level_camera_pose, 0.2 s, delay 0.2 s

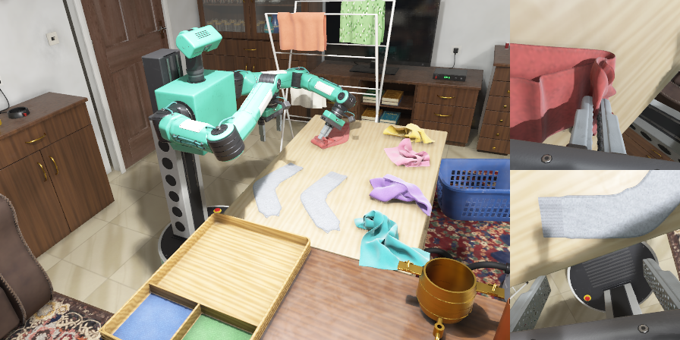R 19 697 1478, 0 100 1, -62 0 -79, 100. L 262 855 1730, -57 77 -27, -70 -64 -33, 6. Base. Camera 1668, -3 51 86, 100 7 0
R505674619500600501438500421100 L565714683443577473430436467006 B500500500

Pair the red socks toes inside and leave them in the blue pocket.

L566715683439574471433433468007
